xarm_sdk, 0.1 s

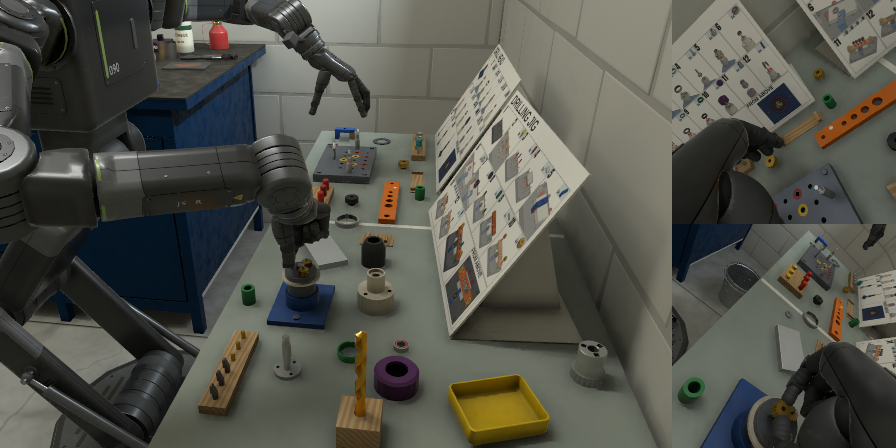R 426 -251 886, 2 4 -100, 1 100 4, 3, tips 18 33 106, 18 58 107, 7 44 66, -10 42 59, -21 41 53. L 429 271 972, 0 0 -100, -100 0 0, 96, tips 15 12 123, 21 -106 124, 4 -106 125, -13 -107 122, -28 -104 102. Base. Camera 589 -980 1334, -12 88 -46, 99 13 -1
right.set_servo_cartesian([426.4, -251.1, 886.5, 177.9, 1.1, 179.6])
right.set_gripper_position(24)
right.move_thumb(17.7, 33.3, 106.3)
right.move_index(18.4, 58.0, 107.4)
right.move_middle(6.6, 44.1, 66.1)
right.move_ring(-9.7, 41.7, 58.5)
right.move_little(-21.2, 40.8, 53.0)
left.set_servo_cartesian([429.2, 270.6, 971.7, 179.9, 0.0, -90.0])
left.set_gripper_position(850)
left.move_thumb(15.1, 12.0, 123.1)
left.move_index(21.1, -105.7, 124.2)
left.move_middle(4.0, -106.2, 125.3)
left.move_ring(-12.5, -106.9, 121.5)
left.move_little(-28.1, -104.4, 102.2)
base.move(0.0, 0.0, 0.0)

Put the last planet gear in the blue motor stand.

right.set_servo_cartesian([427.7, -250.0, 882.6, 178.0, 0.6, 180.1])
right.set_gripper_position(0)
right.move_thumb(17.7, 34.3, 105.5)
right.move_index(18.4, 54.5, 105.5)
right.move_middle(6.6, 44.1, 66.3)
right.move_ring(-9.8, 41.6, 58.4)
right.move_little(-20.9, 40.9, 53.2)
left.set_servo_cartesian([429.0, 270.5, 971.9, 180.0, 0.0, -90.0])
